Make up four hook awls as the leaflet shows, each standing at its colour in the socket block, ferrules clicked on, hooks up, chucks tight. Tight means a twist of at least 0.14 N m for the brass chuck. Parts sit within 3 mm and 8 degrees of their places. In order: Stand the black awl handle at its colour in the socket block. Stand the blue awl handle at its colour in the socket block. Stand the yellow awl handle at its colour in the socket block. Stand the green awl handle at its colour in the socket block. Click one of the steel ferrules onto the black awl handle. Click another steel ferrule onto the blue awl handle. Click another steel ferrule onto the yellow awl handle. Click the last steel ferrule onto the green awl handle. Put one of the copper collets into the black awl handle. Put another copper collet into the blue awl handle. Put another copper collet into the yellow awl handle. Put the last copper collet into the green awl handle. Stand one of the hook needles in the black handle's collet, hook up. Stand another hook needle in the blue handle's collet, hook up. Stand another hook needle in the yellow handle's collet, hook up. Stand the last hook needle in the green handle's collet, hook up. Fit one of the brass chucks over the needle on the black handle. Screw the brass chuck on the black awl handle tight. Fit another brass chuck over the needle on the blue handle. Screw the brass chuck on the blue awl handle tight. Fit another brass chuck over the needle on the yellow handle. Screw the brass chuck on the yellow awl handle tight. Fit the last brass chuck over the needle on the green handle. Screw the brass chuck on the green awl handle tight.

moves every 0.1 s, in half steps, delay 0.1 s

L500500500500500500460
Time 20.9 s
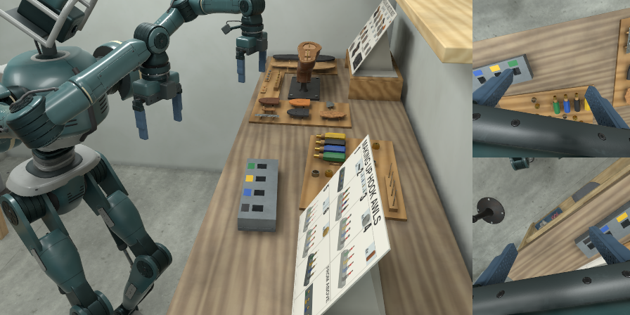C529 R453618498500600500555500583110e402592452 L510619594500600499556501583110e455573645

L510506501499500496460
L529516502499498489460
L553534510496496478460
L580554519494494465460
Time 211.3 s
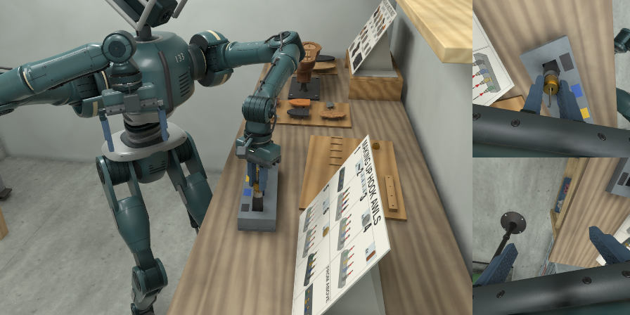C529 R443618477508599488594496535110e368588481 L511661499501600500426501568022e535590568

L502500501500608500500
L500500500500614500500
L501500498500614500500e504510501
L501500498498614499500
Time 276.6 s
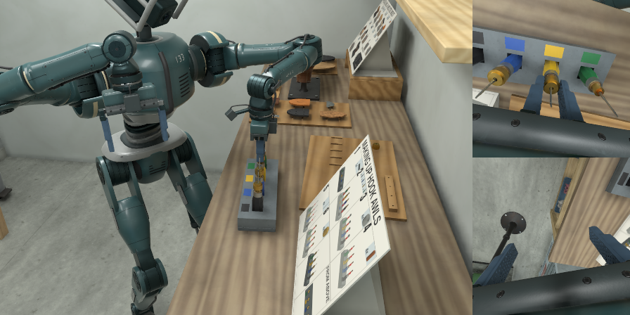C529 R443618477508599488594496535110e368588481 L515661537500600500525500597022e554600600

L500500500500620500500e501502502
L500500500499622502500
L500500500500620500500
L498500499500620500500
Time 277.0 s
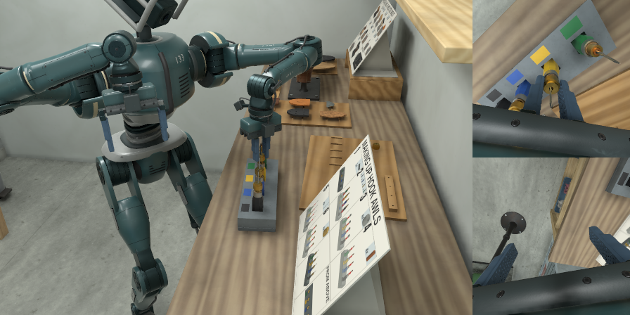C529 R443618477508599488594496535110e368588481 L515661537500600500591500542022e554601601

L498500499500620500500e500500500
L498500499499622502500
L498500499501622502500
L498500499501622502500
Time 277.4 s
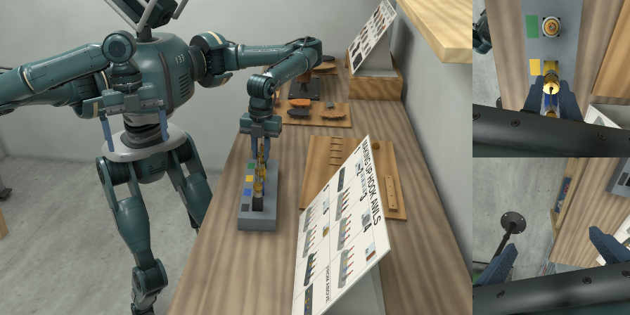C529 R443618477508599488594496535110e368588481 L515661537500600500591500458022e554602601

L498500499500620500500e500500500
L498502501500620500500
L498502499500622500500
L500502500501622502500
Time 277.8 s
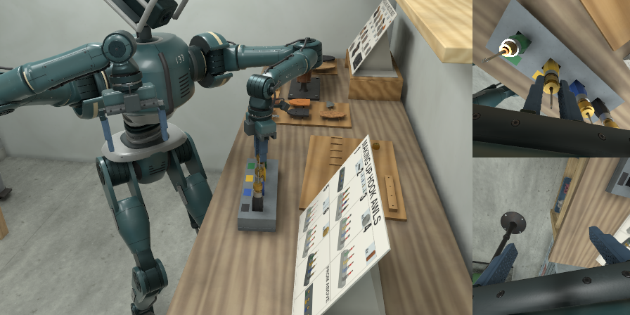C529 R443618477508599488594496535110e368588481 L515661537501600500527500404022e554603600

L500502500501620502500e501502502
L500500500500620500500
L500500500500620500500
L500500500500620500500
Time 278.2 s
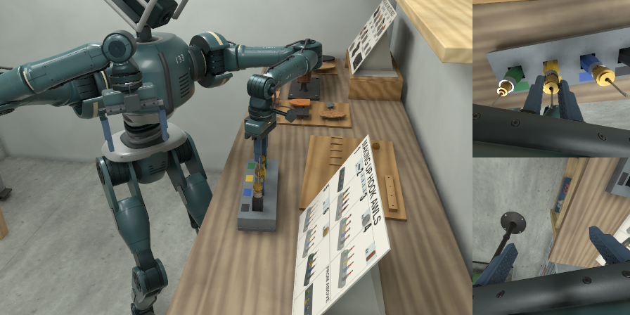C529 R443618477508599488594496535110e368588481 L515661536501600501443501418022e555604600

L500500500500622500500e501502502
L499500502500622500500
L500500500500622500500
L500500500500612500500e500502500
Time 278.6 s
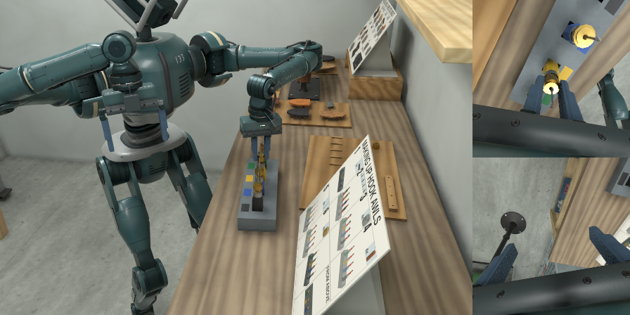C529 R443618477508599488594496535110e368588481 L515661537501600500400501491022e555605600

L500500500500572500500
hold
L500500500500506500500
hold
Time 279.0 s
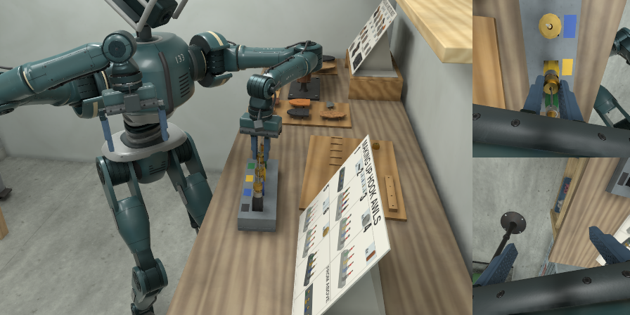C529 R443618477508599488594496535110e368588481 L515661537501600500406501533022e555606600

hold
L500500500500500500514
L500500500500500500512
hold
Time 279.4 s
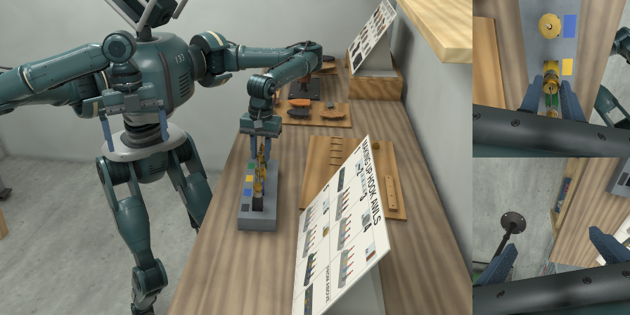C529 R443618477508599488594496535110e368588481 L515661537501600500406501534032e555606600

hold
L500500500500492500500
L500500500500454500500
L499500502500414500500
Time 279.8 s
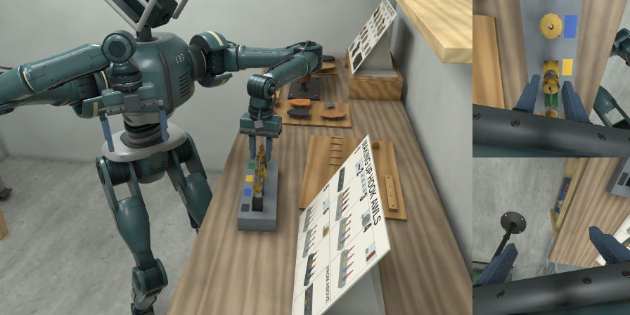C529 R443618477508599488594496535110e368588481 L515661537501600500404501529034e555606600

L500500500500392500500e500496500
L500500500500388500500
L500500500500388500500
L502500501500388500500e499492502
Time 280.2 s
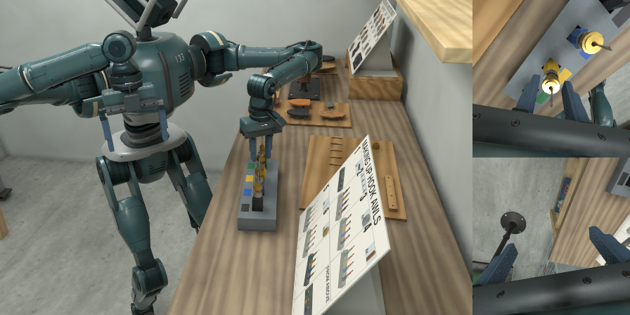C529 R443618477508599488594496535110e368587481 L515661537501600500411501455034e555605600

L502500501500388500500
L500498500500388500500
L500500500500388500500
L500500500500388500500e500496500
